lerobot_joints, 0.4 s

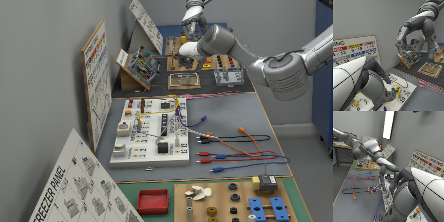R joints 72 68 -66 111 119 -45 -7, 589 -131 269, -26 31 -91, 51 85 14, 40, tips 12 8 133, 17 81 124, 7 47 80, -11 43 71. L joints 55 42 -64 114 35 -40 71, 631 -46 207, -1 -54 -84, -86 43 -27, 11, tips 15 -31 134, 16 -70 135, 7 -47 80, -10 -43 72. Torso joints 803. Base. Camera 665 1831 734, 3 -94 -34, -100 -2 -5
{"right_j1.pos": 71.6, "right_j2.pos": 68.3, "right_j3.pos": -65.5, "right_j4.pos": 111.4, "right_j5.pos": 118.7, "right_j6.pos": -44.8, "right_j7.pos": -6.6, "right_grip.pos": 38, "right_thumb_x.pos": 11.8, "right_thumb_y.pos": 8.2, "right_thumb_z.pos": 132.8, "right_index_x.pos": 16.8, "right_index_y.pos": 81.3, "right_index_z.pos": 123.9, "right_middle_x.pos": 6.9, "right_middle_y.pos": 46.8, "right_middle_z.pos": 80.0, "right_ring_x.pos": -10.6, "right_ring_y.pos": 43.2, "right_ring_z.pos": 71.4, "left_j1.pos": 54.5, "left_j2.pos": 42.4, "left_j3.pos": -63.7, "left_j4.pos": 113.8, "left_j5.pos": 35.3, "left_j6.pos": -40.1, "left_j7.pos": 70.9, "left_grip.pos": 11, "left_thumb_x.pos": 15.4, "left_thumb_y.pos": -31.3, "left_thumb_z.pos": 134.5, "left_index_x.pos": 16.4, "left_index_y.pos": -69.8, "left_index_z.pos": 135.5, "left_middle_x.pos": 6.7, "left_middle_y.pos": -47.1, "left_middle_z.pos": 80.2, "left_ring_x.pos": -10.5, "left_ring_y.pos": -43.4, "left_ring_z.pos": 71.5, "t1.pos": 803.4, "forward.pos": 0.0, "left.pos": 0.0, "turn_left.pos": 0.0}

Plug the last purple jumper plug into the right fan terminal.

{"right_j1.pos": 67.5, "right_j2.pos": 69.2, "right_j3.pos": -78.2, "right_j4.pos": 124.2, "right_j5.pos": 65.1, "right_j6.pos": -30.8, "right_j7.pos": 48.7, "right_grip.pos": 19, "right_thumb_x.pos": 15.5, "right_thumb_y.pos": 24.6, "right_thumb_z.pos": 122.5, "right_index_x.pos": 17.5, "right_index_y.pos": 70.9, "right_index_z.pos": 123.8, "right_middle_x.pos": 6.9, "right_middle_y.pos": 46.8, "right_middle_z.pos": 80.1, "right_ring_x.pos": -10.6, "right_ring_y.pos": 43.2, "right_ring_z.pos": 71.5, "left_j1.pos": 55.2, "left_j2.pos": 49.4, "left_j3.pos": -68.3, "left_j4.pos": 113.7, "left_j5.pos": 53.5, "left_j6.pos": -18.8, "left_j7.pos": 55.5, "left_grip.pos": 11, "left_thumb_x.pos": 15.0, "left_thumb_y.pos": -31.1, "left_thumb_z.pos": 134.5, "left_index_x.pos": 15.7, "left_index_y.pos": -69.7, "left_index_z.pos": 135.2, "left_middle_x.pos": 6.5, "left_middle_y.pos": -47.3, "left_middle_z.pos": 79.8, "left_ring_x.pos": -10.3, "left_ring_y.pos": -43.2, "left_ring_z.pos": 70.7, "t1.pos": 803.4, "forward.pos": -0.1, "left.pos": 0.0, "turn_left.pos": 0.0}
